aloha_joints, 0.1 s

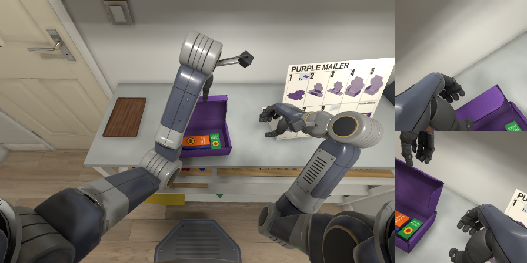R joints 14 18 14 124 34 -104 -11, 436 -228 968, 13 30 -95, 98 12 18, 40, tips 15 19 124, 21 74 125, 4 74 125, -12 75 121, -28 77 109. L joints -29 53 -6 90 -17 -108 28, 533 -24 1033, 3 -5 -100, -100 -7 -3, 44, tips 14 -17 124, 21 -76 125, 4 -76 125, -12 -77 122, -28 -79 109. Torso joints 564. Base. Head 0 55. Camera 106 -1 1415, 57 0 -82, 0 -100 0
[-0.512, 0.921, -0.097, 1.567, -0.302, -1.889, 0.492, 0.46, 0.014, -0.017, 0.124, 0.021, -0.076, 0.125, 0.004, -0.076, 0.125, -0.012, -0.077, 0.122, -0.028, -0.079, 0.109, 0.240, 0.317, 0.242, 2.165, 0.592, -1.817, -0.198, 0.42, 0.015, 0.019, 0.124, 0.021, 0.074, 0.125, 0.004, 0.074, 0.125, -0.012, 0.075, 0.121, -0.028, 0.077, 0.109, 0.564, 0.000, 0.000, 0.000, 0.001, 0.962]

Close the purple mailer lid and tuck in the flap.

[-0.539, 0.824, -0.131, 1.694, -0.344, -1.897, 0.526, 0.45, 0.016, -0.018, 0.124, 0.021, -0.076, 0.125, 0.004, -0.076, 0.125, -0.013, -0.076, 0.122, -0.028, -0.079, 0.109, 0.240, 0.318, 0.242, 2.165, 0.592, -1.817, -0.197, 0.42, 0.015, 0.019, 0.124, 0.021, 0.074, 0.125, 0.004, 0.075, 0.125, -0.012, 0.075, 0.121, -0.028, 0.077, 0.109, 0.564, 0.000, 0.000, 0.000, 0.001, 0.961]
